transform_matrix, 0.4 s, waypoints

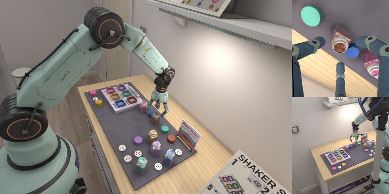R 548 -2 101, 0 0 -100, -23 97 0, 62, tips 0 -39 146, 34 20 147, -34 20 147. Base. Camera 89 -485 685, 49 64 -60, 84 -54 10
matrix: -0.972 -0.233 0.002 0.548 -0.233 0.972 -0.001 -0.002 -0.002 -0.001 -1.000 0.101; gripper: 0.062; thumb: 0.000 -0.039 0.146; index: 0.034 0.020 0.147; middle: -0.034 0.020 0.147
base: 0.000 0.000 0.000

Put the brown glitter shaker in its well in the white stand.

matrix: -0.973 -0.233 0.003 0.549 -0.233 0.973 -0.001 -0.002 -0.003 -0.001 -1.000 0.063; index: 0.033 0.019 0.146; middle: -0.033 0.019 0.146
